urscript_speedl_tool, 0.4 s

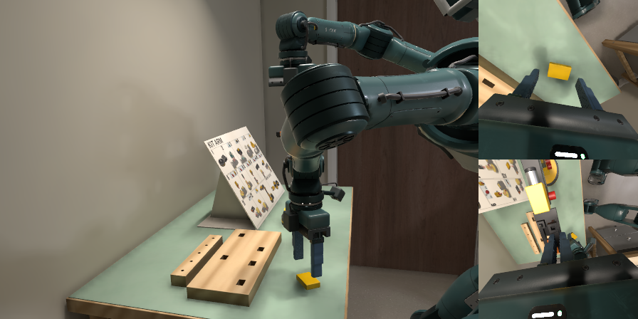R 130 67 899, 0 100 0, 95 0 -31, 8. L 123 356 709, 0 100 0, 28 0 -96, 72. Base. Camera 1164, -1 18 98, 100 5 0

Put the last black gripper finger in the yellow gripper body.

speedl(in_tool([-0.001, -0.004, 0.015, -0.01, 0.01, 0.00]), a=5) # right
rq_move(255) # right
speedl(in_tool([0.000, 0.000, 0.000, 0.00, 0.00, 0.00]), a=5) # left
rq_move(88) # left
set_base([0.000, 0.000, 0.000])
